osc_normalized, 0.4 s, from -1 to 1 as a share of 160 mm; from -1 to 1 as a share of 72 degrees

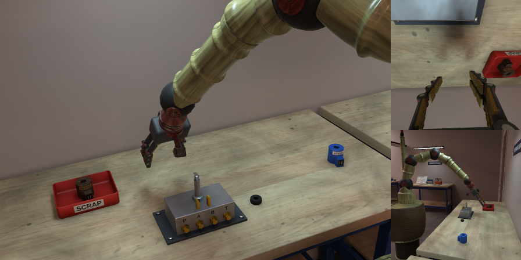R 790 -29 121, 55 -16 -82, 31 95 2, 75. Camera -47 556 720, 68 -58 -46, -67 -74 -5

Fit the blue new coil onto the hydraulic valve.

[-0.319, -0.510, -0.005, -0.001, -0.003, -0.042, -0.14]
